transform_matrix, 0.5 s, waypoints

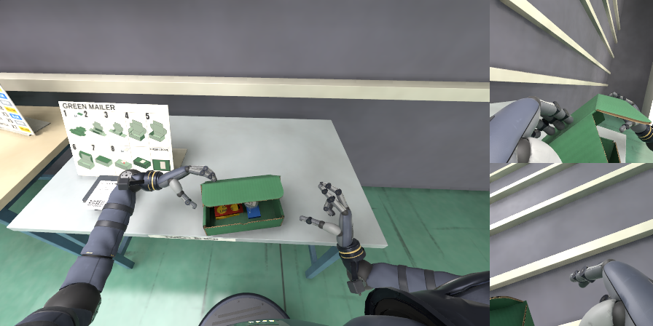R 359 -255 152, 76 65 2, 36 -44 82, 96, tips 15 -12 123, 24 104 125, 6 106 125, -10 40 66, -22 39 59. L 460 59 144, -54 -72 -44, -53 70 -48, 85, tips 15 3 124, 21 -97 126, 4 -97 125, -12 -96 121, -28 -96 107. Base. Head -10 48. Camera 128 -14 626, 66 -12 -74, -17 -98 0
right matrix: -0.541 0.362 0.759 0.359 0.616 -0.444 0.650 -0.255 0.573 0.820 0.017 0.152; gripper: 0.096; thumb: 0.015 -0.012 0.123; index: 0.024 0.104 0.125; middle: 0.006 0.106 0.125; ring: -0.010 0.040 0.066; little: -0.022 0.039 0.059
left matrix: -0.652 -0.528 -0.544 0.460 0.033 0.698 -0.716 0.059 0.757 -0.485 -0.438 0.144; gripper: 0.085; thumb: 0.015 0.003 0.124; index: 0.021 -0.097 0.126; middle: 0.004 -0.097 0.125; ring: -0.012 -0.096 0.121; little: -0.028 -0.096 0.107
base: 0.000 0.000 0.000
head: -0.174 0.839

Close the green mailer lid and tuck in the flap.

right matrix: -0.754 0.320 0.573 0.367 0.548 -0.173 0.818 -0.248 0.361 0.931 -0.045 0.159; index: 0.024 0.105 0.124
left matrix: -0.694 -0.502 -0.517 0.456 0.033 0.695 -0.719 0.059 0.719 -0.515 -0.466 0.139; gripper: 0.084; index: 0.021 -0.095 0.126; middle: 0.005 -0.096 0.126; ring: -0.012 -0.097 0.121; little: -0.028 -0.097 0.106
head: -0.173 0.838
